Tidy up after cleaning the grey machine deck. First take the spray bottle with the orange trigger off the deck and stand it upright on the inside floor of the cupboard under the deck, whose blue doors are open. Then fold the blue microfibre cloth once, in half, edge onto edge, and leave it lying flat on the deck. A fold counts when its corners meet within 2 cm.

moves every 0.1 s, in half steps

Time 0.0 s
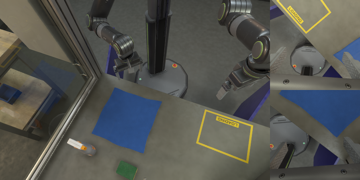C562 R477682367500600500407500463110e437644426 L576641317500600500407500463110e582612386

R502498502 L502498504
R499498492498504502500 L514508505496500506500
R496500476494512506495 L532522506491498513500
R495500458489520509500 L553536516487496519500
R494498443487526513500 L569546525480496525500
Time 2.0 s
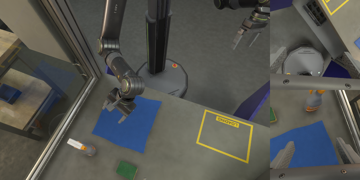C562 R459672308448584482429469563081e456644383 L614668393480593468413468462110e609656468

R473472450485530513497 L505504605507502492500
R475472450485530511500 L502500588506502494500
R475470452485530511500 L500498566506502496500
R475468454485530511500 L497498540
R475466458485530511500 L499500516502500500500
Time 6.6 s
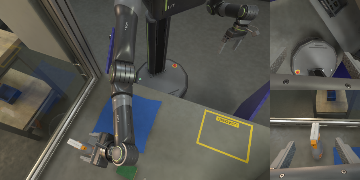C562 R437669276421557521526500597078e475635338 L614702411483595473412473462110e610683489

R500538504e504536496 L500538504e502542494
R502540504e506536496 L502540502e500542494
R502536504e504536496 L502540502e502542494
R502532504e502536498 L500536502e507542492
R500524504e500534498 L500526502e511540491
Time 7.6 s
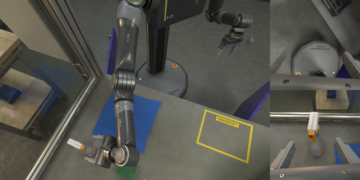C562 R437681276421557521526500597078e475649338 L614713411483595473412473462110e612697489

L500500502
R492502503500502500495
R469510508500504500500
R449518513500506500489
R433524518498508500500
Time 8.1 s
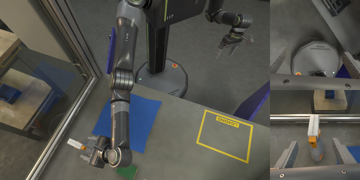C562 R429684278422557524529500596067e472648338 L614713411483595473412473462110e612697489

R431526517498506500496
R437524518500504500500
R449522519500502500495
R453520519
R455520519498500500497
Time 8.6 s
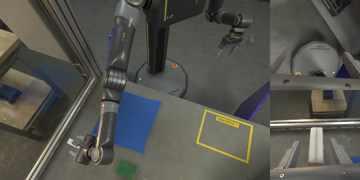C562 R413691282422557527532500595055e466646339 L614713411483595473412473462110e612697489

R461516517
R473510514500500500500
R489504509
hold
hold
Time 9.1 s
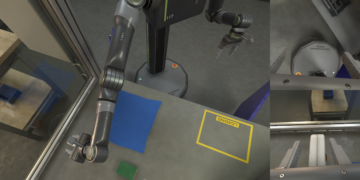C562 R408693283423558526532500595055e463646339 L614713411483595473412473462110e612697489

hold
R500498506500500500460
R500498506500500502460
R500498506500500502460
hold
R500498506500500500460
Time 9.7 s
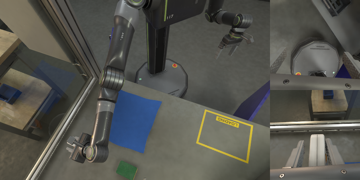C562 R408693283423558526533500595032e462647340 L614713411483595473412473462110e611697489

R498498506500500500468
hold
hold
R504486500500498502500
R512466495500492502500
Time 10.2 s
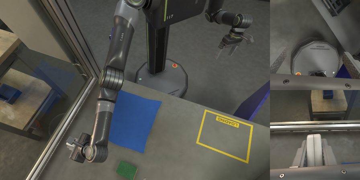C562 R408693283423558526532499595024e462647340 L614713411483595473412473462110e612697489

R525452490498484502500
R543458483498474502500
R561468480500468502500
R569474483500464502500
R567478490500464502500
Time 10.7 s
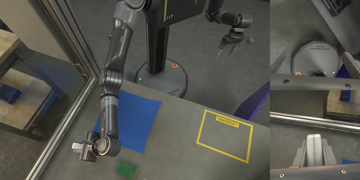C562 R421685278418557506507500600024e459659348 L614713411483595473412473462110e612697489

R562482496500464500500
R562482498500464500500
R562482502500464500500
R562484504500464500500
R562484506498462500500
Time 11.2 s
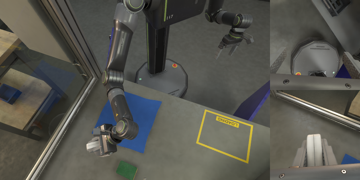C562 R438681277421558478472499596024e458670356 L614713411483595473412473462110e612697489

R562484506498464502500
R562484508498464502500
R563484510498464500500
R563486514500464500500
R563486516500462500500
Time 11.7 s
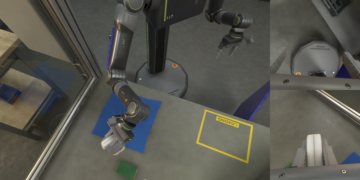C562 R455678279434557452441500581024e459678364 L614713411483595473412473462110e611697489

R563486518500462500500
R565486522498464500500
R565488522498464500500
R566490527500464500500
R566488529500464502500
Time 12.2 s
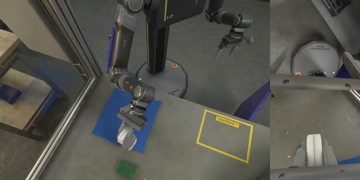C562 R473676284455557431417500555024e461684371 L614713411483595473412473462110e611697489

R566488530500464500500
R566488530498464500500
R566490534498462500500
R568492537500462500500
R566492538500464500500
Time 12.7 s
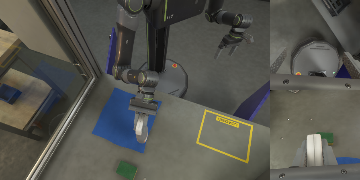C562 R491674293481557420403500523024e465690379 L614713411483595473412473462110e611697489

R566492538500464500500
R565492540500464500500
R565494544498464500500
R565496546498462500500
R563496548500462500500
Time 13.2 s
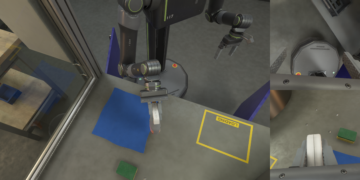C562 R509673304510557418401500488024e472695387 L614713411483595473412473462110e612697489

R561496548500464500500
R561498550500464500500
R561500554500462500500
R558500556500462500500
R554502556500462500500
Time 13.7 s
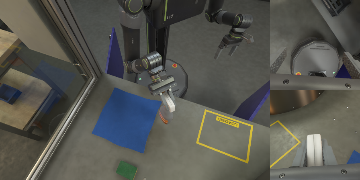C562 R526674317537557427411500455024e479699395 L614713411483595473412473462110e612697489

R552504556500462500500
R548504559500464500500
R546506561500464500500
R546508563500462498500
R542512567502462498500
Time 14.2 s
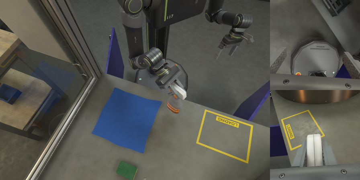C562 R540676333560557444432500427024e485701405 L614713411483595473412473462110e612697489

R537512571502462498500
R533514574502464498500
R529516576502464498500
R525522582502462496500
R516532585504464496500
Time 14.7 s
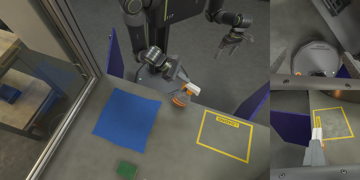C562 R549680353577555469462502408000e490702418 L614713411483595473412473462110e611697489

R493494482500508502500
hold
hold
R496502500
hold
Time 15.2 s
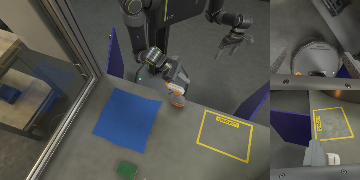C562 R549680350576556466459502409000e490702416 L614713411483595473412473462110e612697488

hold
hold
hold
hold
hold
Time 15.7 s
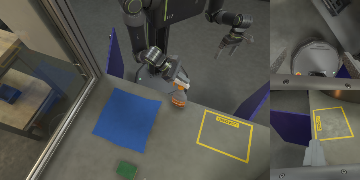C562 R548680351576556466458502409000e490702416 L614713411483595473412473462110e612697488

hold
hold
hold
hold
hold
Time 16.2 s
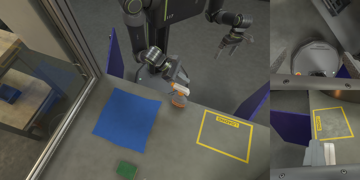C562 R548680351576556466458501409000e490702416 L614713411483595473412473462110e612697488

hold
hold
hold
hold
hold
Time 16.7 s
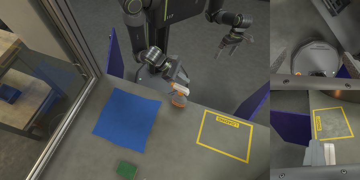C562 R548680351576556466458501409000e490702416 L614713411483595473412473462110e612697488

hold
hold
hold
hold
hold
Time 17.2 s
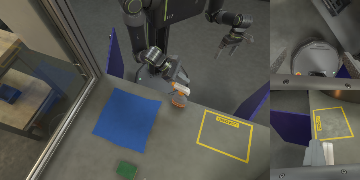C562 R548680351576556466458501409000e490702416 L614713411483595473412473462110e612697488

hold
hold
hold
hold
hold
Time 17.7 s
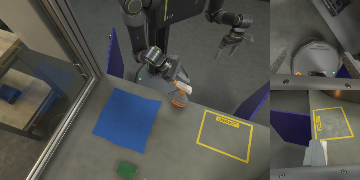C562 R548680351576556466458501409000e490702416 L614713411483595473412473462110e612697488

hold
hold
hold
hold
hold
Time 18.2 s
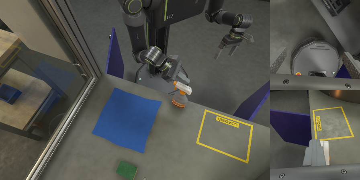C562 R548680351576556466458501409000e490702416 L614713411483595473412473462110e612697488

hold
hold
R498498502500500500540
R498498502500500500540
R500500502500500500540
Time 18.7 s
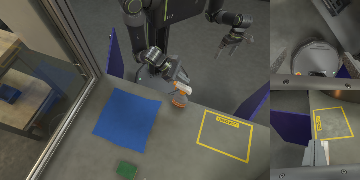C562 R548680351576556466458501409007e490702416 L614713411483595473412473462110e612697489

R500500502500500500540
R498500502500500500540
R498498500
hold
hold
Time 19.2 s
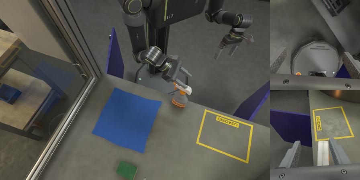C562 R548680351575556466458502409055e490702416 L614713411483595473412473462110e612697489

R498502502
R494514494498506502500
R491530485498510502500
R493540487500508502500
R497540492500506502500
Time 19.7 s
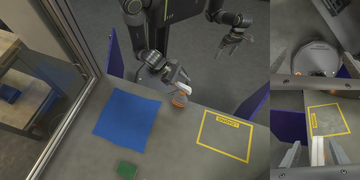C562 R547687348573557462453500412055e491702421 L614713411483595473412473462110e612697489

R500536494
R502530498
R502518500
hold
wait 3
R498498502
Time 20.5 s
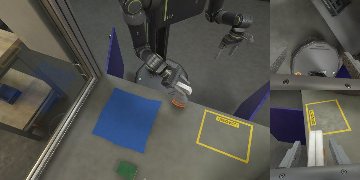C562 R548692347572557461453500412055e492702426 L614713411483595473412473462110e612697489

R496498502
R496498502
R498498502
hold
hold
R504500496500502500491
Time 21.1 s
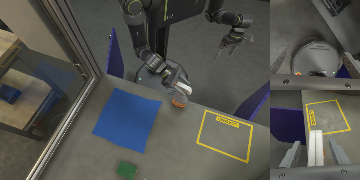C562 R548692347572557461452500412055e491702426 L614713411483595473412473462110e612697489

R509502493500504500460
R506502494500504500460
R500500498498502500460
R498498500498500500465
hold
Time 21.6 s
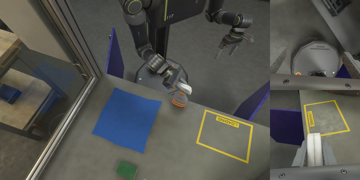C562 R549692346571557459451500413024e494702427 L614713411483595473412473462110e612697489

hold
R498496502
R499474508500496498500
R503452516500492498500
R510454537500482496500
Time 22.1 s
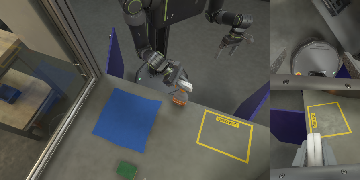C562 R550687348573557463455501411024e495702423 L614713411483595473412473462110e612697489

R514470559500470494500
R511484573500464494500
R505494578498464496500
R494514584498464498500
R484534589500466498500
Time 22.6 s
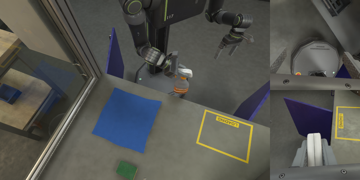C562 R551687369583555489485502401024e493702429 L614713411483595473412473462110e612697489

R470550586500474500500
R459560579500484502500
R451564573500492502500
R447564569498498504500
R445562566498502504500
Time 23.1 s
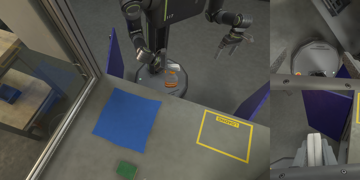C562 R540704389583556496495499400024e482695457 L614713411483595473412473462110e612697489

R447560567500504502500
R450560565502506502500
R454554561504510502500
R463540550504508502500
R474526534502506502500
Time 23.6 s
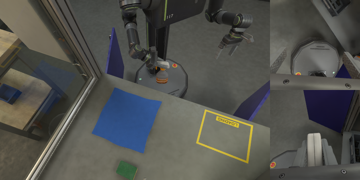C562 R528719404582557491488500401024e473679480 L614713411483595473412473462110e612697488

R485512517
hold
hold
hold
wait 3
R500498500
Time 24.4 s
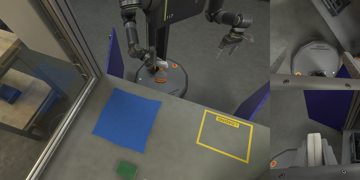C562 R527720406581557490488501401024e472677482 L614713411483595473412473462110e612697488

hold
hold
hold
R498500502 L498502500
R498506502e500508502 L498508500e500508500
R498516502e500518502 L500516502e502518500
